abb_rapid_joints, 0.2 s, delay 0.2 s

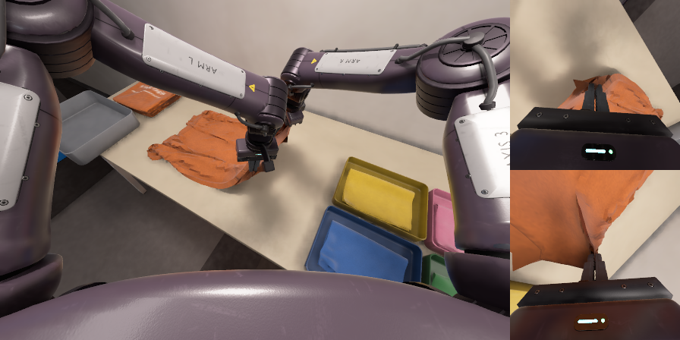R joints 108 12 -129 66 -53 8 -138, 689 -134 191, 40 -5 -92, 88 30 37, 2. L joints 123 -2 -129 95 -55 26 13, 466 0 192, 7 12 -99, -17 98 11, 2. Torso joints 768. Base. Head 0 55. Camera 121 -9 670, 57 0 -82, 0 -100 -1
T_ROB_R: MoveAbsJ [107.7,11.7,-129.5,65.9,-52.8,8.3,-138.1], vmax, fine, tool0;
T_ROB_R: g_MoveTo 2.0;
T_ROB_L: MoveAbsJ [123.1,-2.1,-129.1,95.3,-54.9,25.9,12.9], vmax, fine, tool0;
T_ROB_L: g_MoveTo 2.2;
Set_torso [768.4];
Set_base [0.0,0.0,0.0];
Set_head [-0.1,55.0];

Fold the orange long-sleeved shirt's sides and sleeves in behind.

T_ROB_R: MoveAbsJ [107.7,11.7,-129.6,66.0,-52.6,8.2,-138.1], vmax, fine, tool0;
T_ROB_R: g_MoveTo 0.4;
T_ROB_L: MoveAbsJ [123.0,-2.1,-129.1,95.4,-54.9,25.9,12.9], vmax, fine, tool0;
T_ROB_L: g_MoveTo 1.5;
Set_torso [731.4];
